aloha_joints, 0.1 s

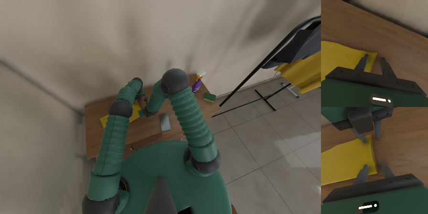R joints -9 47 13 122 12 -19 -7, 507 -16 27, 46 22 -86, 21 -97 -14, 44. L joints -26 72 -4 53 -9 54 41, 623 3 18, 11 16 -98, 21 -97 -13, 44. Torso joints 717. Base. Head -20 62. Camera 94 -23 825, 45 -16 -88, -34 -94 0
[-0.448, 1.253, -0.072, 0.917, -0.154, 0.940, 0.715, 0.40, -0.164, 0.817, 0.219, 2.130, 0.211, -0.337, -0.119, 0.40, 0.717, 0.000, 0.000, 0.000, -0.342, 1.074]

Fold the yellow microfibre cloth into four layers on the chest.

[-0.447, 1.258, -0.073, 0.918, -0.154, 0.935, 0.715, 0.40, -0.163, 0.822, 0.218, 2.122, 0.210, -0.334, -0.120, 0.40, 0.716, 0.000, 0.000, 0.000, -0.342, 1.074]
